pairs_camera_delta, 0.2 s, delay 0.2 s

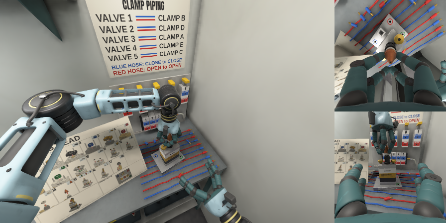R 112 231 445, -51 -59 63, 86 -32 40, 112, tips 19 -66 131, 19 66 131, -19 66 131, -19 -66 131. L 6 128 516, 0 78 62, 96 18 -22, 19, tips 19 18 131, 19 -17 130, -19 -7 131, -19 4 131. Base. Camera 1470, 0 -78 -62

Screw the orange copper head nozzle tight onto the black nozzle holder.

R: position x=+0 y=+0 z=+0 thumb thumb_x=+0 thumb_y=+0 thumb_z=+0 index index_x=+0 index_y=+0 index_z=+0 middle middle_x=+0 middle_y=+0 middle_z=+0 ring ring_x=+0 ring_y=+0 ring_z=+0 | L: position x=-10 y=-5 z=+5 rotation rx=-0.1 ry=+27.2 rz=+21.8 grip=-15 thumb thumb_x=+0 thumb_y=-8 thumb_z=-3 index index_x=+0 index_y=+14 index_z=-4 middle middle_x=+0 middle_y=+14 middle_z=-7 ring ring_x=+0 ring_y=-15 ring_z=-8 | base forward=+0 left=+0 turn_left=+0.0
